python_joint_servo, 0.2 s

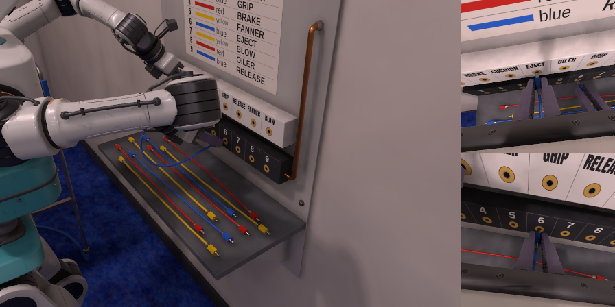R joints 100 33 -120 122 -152 72 -72, 555 -119 137, 80 3 -60, 4 -100 0, 14. L joints 111 14 -101 99 -110 78 -91, 555 2 245, 62 0 -79, 0 -100 0, 14. Torso joints 358. Camera 7 -901 687, 52 67 -53, 80 -61 1
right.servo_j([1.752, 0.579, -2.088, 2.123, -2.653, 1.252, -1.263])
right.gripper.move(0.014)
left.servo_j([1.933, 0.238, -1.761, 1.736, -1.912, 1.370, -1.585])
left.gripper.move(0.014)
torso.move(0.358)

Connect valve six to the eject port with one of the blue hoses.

right.servo_j([1.752, 0.579, -2.087, 2.113, -2.651, 1.244, -1.268])
right.gripper.move(0.000)
left.servo_j([1.933, 0.238, -1.761, 1.736, -1.911, 1.370, -1.585])
left.gripper.move(0.000)
